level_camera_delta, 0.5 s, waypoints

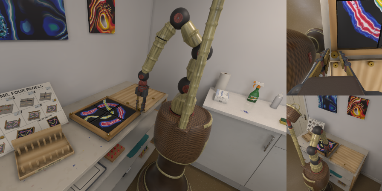R 33 588 944, 0 100 -1, -86 0 51, 33. Base. Camera 1515, 5 45 89, 99 -10 0

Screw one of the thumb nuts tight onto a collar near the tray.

R500500500501361500467 B500500500
